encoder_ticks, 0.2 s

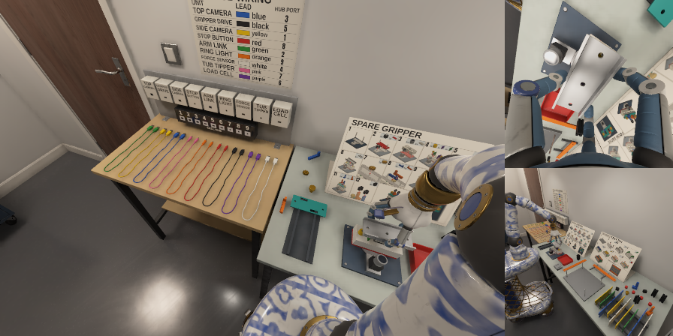R joints -26 7 -47 123 7 52 -25, 390 -106 926, 2 1 -100, 100 -1 2, 76, tips 0 -44 148, 42 22 147, -40 23 148. Torso joints 455. Base. Camera 14 177 1478, 63 22 -74, 33 -94 0
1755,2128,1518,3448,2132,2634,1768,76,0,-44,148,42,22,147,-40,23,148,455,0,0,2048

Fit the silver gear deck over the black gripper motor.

1758,2133,1519,3449,2138,2631,1763,61,0,-27,143,38,18,146,-39,17,145,455,0,0,2048
